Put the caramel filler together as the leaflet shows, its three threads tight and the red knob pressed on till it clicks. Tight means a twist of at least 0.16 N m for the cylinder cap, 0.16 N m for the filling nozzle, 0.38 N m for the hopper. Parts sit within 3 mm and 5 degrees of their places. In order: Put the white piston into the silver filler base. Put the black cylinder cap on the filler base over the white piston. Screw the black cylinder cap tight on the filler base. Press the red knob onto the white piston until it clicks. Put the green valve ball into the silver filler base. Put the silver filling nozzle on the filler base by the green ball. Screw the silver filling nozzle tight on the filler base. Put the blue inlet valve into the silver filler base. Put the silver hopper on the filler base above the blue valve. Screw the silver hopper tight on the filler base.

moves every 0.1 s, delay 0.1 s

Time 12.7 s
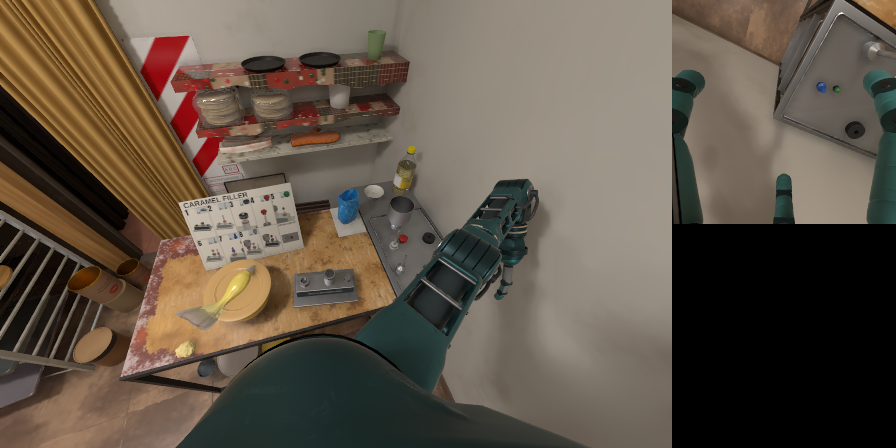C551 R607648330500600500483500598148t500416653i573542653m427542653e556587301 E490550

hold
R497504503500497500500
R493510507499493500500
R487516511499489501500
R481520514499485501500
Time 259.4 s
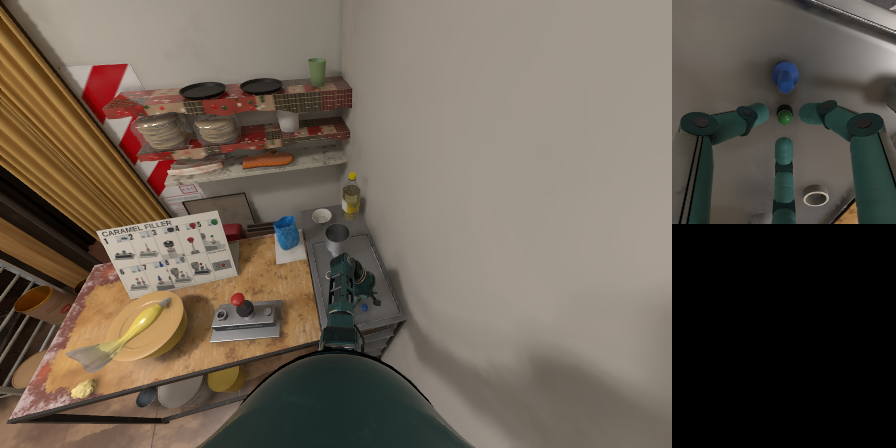C548 R523717346501600500400501501033t500475652i521512652m479512652e501641283 E500548

R500503499
hold
Rt500503500i499499500m501499500
R500500501t500508500i494496500m506496500
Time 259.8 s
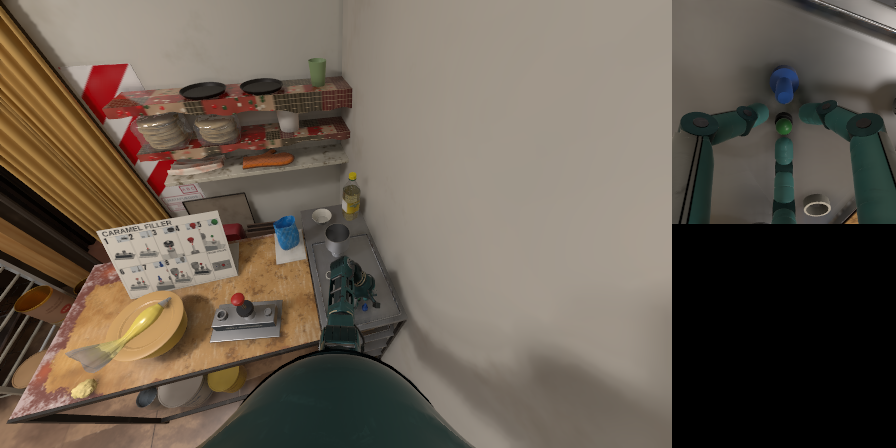C548 R523718346501600500400501501033t500475652i521512652m479512652e501641283 E500548

Rt500512500i491495500m509495500
Rt500511500i490494500m510494500
Rt500502499i498499499m502499499
Rt500505498i494496497m506496497
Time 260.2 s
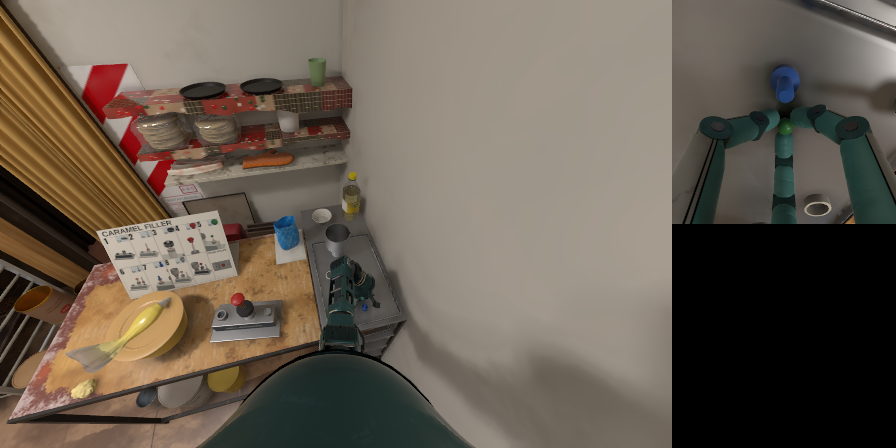C548 R523718346501600500400501501014t500486653i514508653m486508653e501641283 E500548

Rt500506497i492496496m508495496
hold
hold
Rm507496496
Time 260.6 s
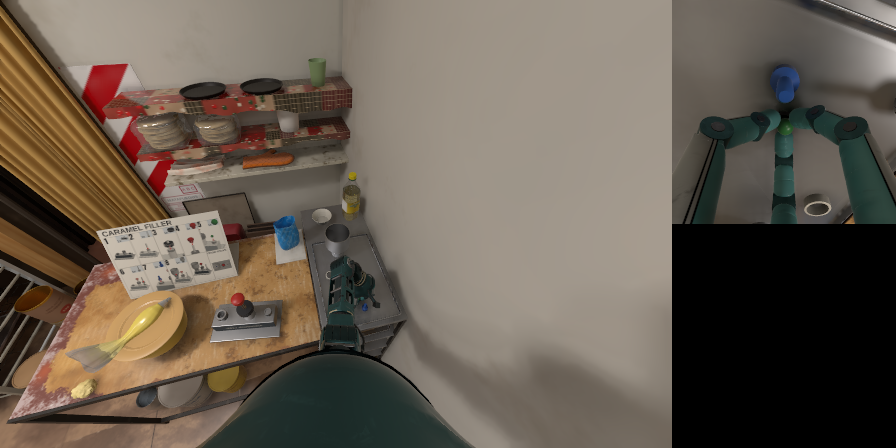C548 R523718346501600500400501501012t500487652i513507652m487507652e501641283 E500548

hold
hold
R500491500
R499483501500499500500
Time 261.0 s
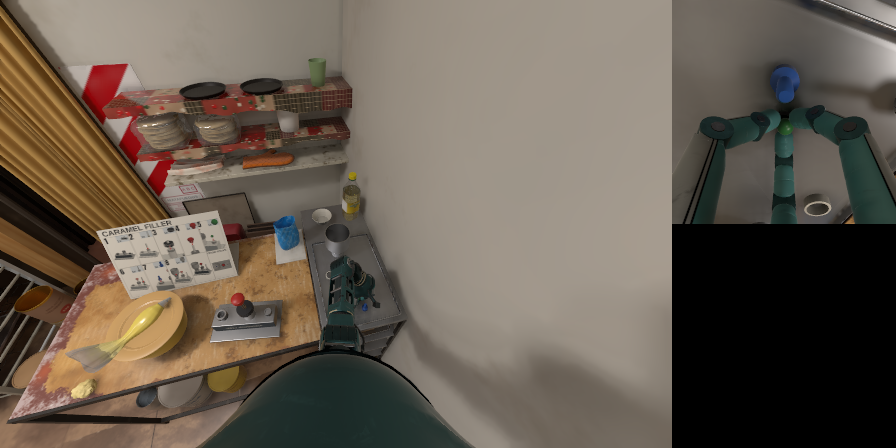C548 R523715346501600500400501501012t500487652i513507652m487507652e501641282 E500548

R497479501501497500500
R495480501500495500500
R497488501
R499496500
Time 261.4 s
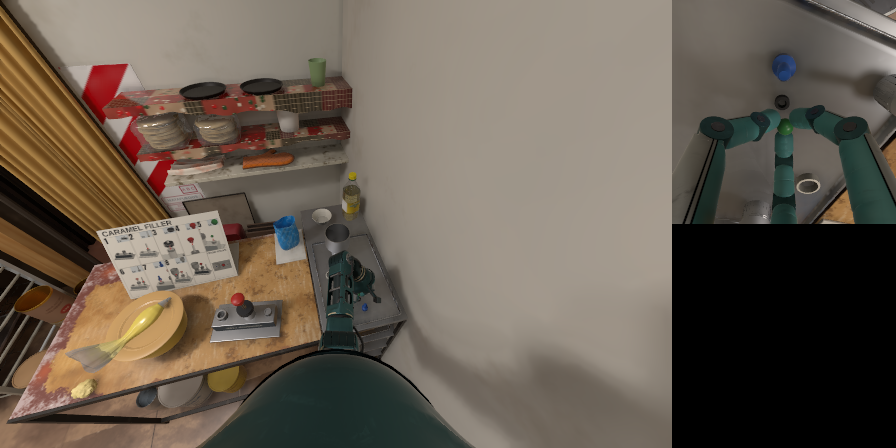C548 R522709347501600500400501496012t500487652i513507652m487507652e501642280 E500548

hold
hold
R494493500501495501500
R487484501501489501500
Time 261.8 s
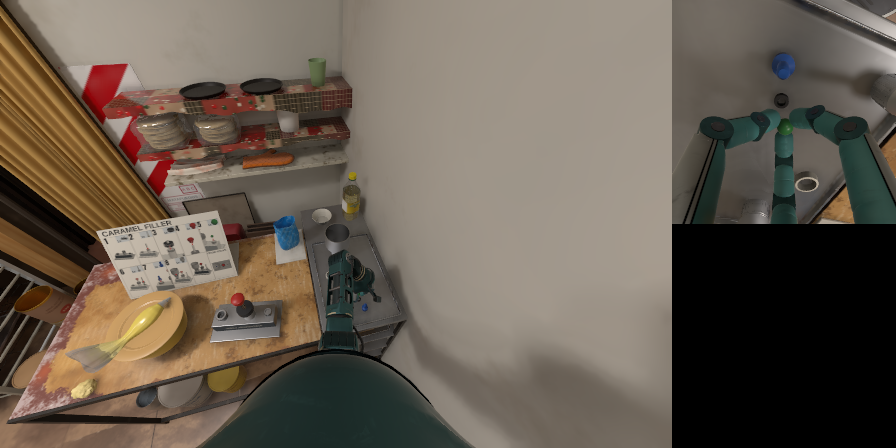C548 R521707346500600501400500493012t500487652i513507652m487507652e500643279 E500548

R481481501501485500500
R478481500501483500500
R476481499500482500500
R475481498500482500500
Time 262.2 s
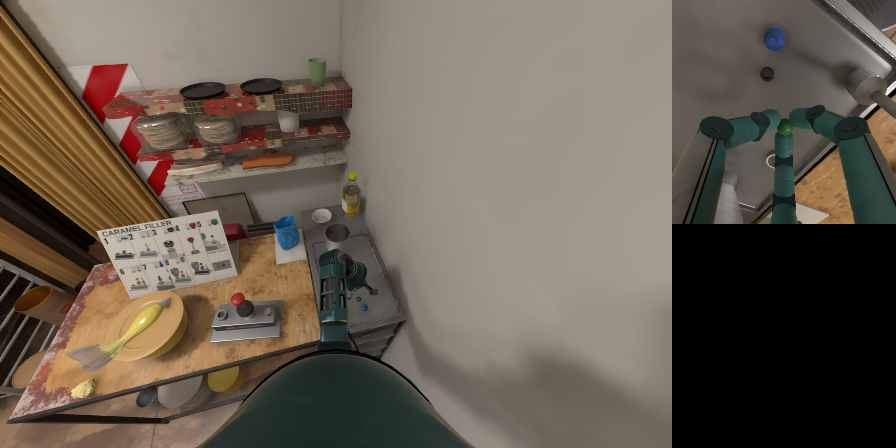C548 R511699347500600502405501468012t500487652i513507652m487507652e498645274 E500548

R473482496501482501500
R471483495501481501500
R469485494500481501500
R468487493500482501500
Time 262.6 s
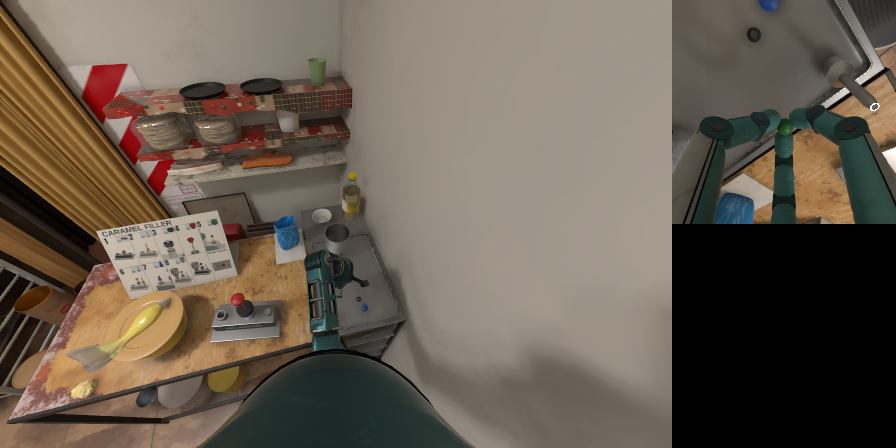C548 R498691345499600503418500443012t500487652i513507652m487507652e495646269 E500548

R468488492500482501500
R468489492501482501500
R468491491501482501500
R468493490500481501500
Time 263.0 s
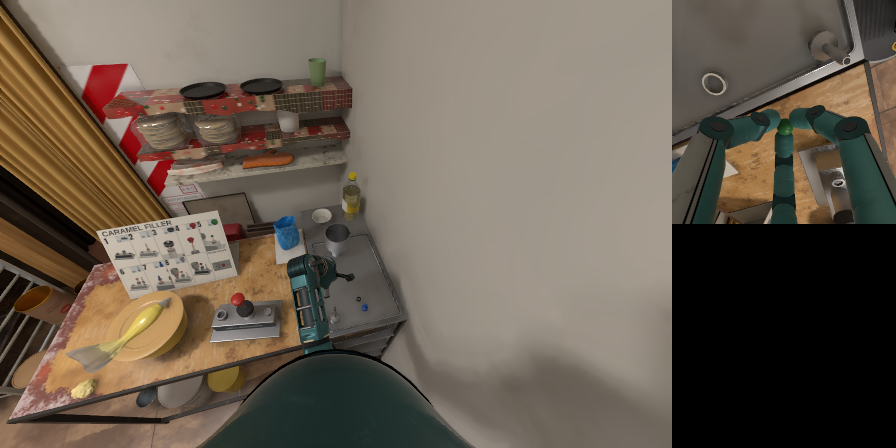C548 R484686341497600503437501423012t500487652i513507652m487507652e493648265 E500548

R468493490500481501500
R467494490500482501500
R467495489500482502500
R468495489500482502500
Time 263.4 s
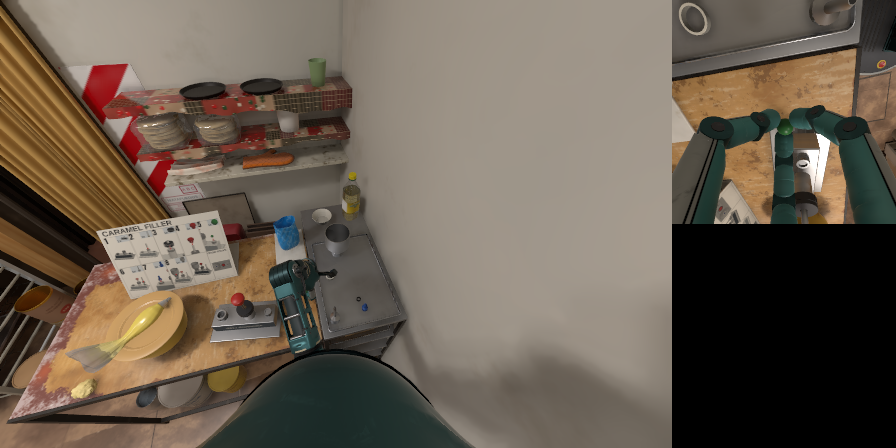C548 R468683336495600502464500407012t500487652i513507652m487507652e491648262 E500548

R468495489500482501500
R467496489500482501500
R468497491500482502500
R468497492500481502500
